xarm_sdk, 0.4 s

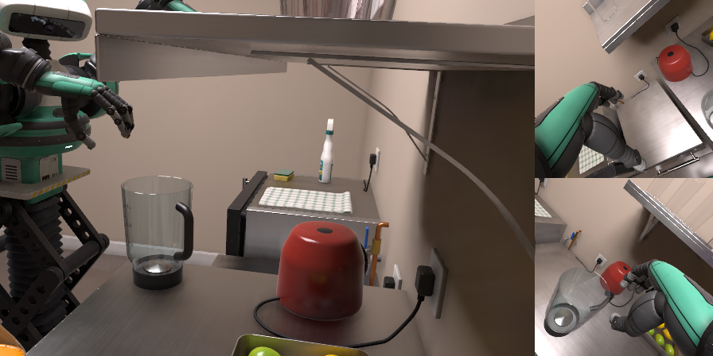R 360 -314 309, 31 17 -93, 87 35 35, 48, tips 16 20 124, 21 81 125, 4 84 125, -12 86 122, -28 87 109. L 430 -34 448, 0 0 -100, -100 0 0, 96, tips 15 12 123, 21 -106 124, 4 -106 125, -13 -107 122, -28 -104 102. Camera 762 -1054 448, -14 96 -24, 99 15 6
right.set_servo_cartesian([360.0, -313.7, 308.8, 159.3, -2.2, 112.7])
right.set_gripper_position(421)
right.move_thumb(15.6, 19.8, 123.9)
right.move_index(21.0, 80.6, 125.2)
right.move_middle(4.0, 84.2, 124.8)
right.move_ring(-12.5, 85.6, 121.7)
right.move_little(-27.5, 86.5, 109.0)
left.set_servo_cartesian([429.6, -34.5, 447.7, 180.0, -0.1, -90.0])
left.set_gripper_position(850)
left.move_thumb(15.0, 12.0, 123.1)
left.move_index(21.1, -105.6, 124.2)
left.move_middle(4.0, -106.2, 125.3)
left.move_ring(-12.6, -106.9, 121.5)
left.move_little(-28.2, -104.3, 102.2)

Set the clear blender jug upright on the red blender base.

right.set_servo_cartesian([361.9, -274.5, 254.4, 149.1, -0.7, 123.7])
right.set_gripper_position(532)
right.move_thumb(14.6, 8.8, 123.9)
right.move_index(21.0, 84.6, 125.2)
right.move_middle(4.0, 84.2, 125.8)
right.move_ring(-12.5, 85.3, 121.7)
right.move_little(-28.0, 86.9, 108.7)
left.set_servo_cartesian([429.7, -34.3, 447.7, 180.0, 0.0, -90.0])
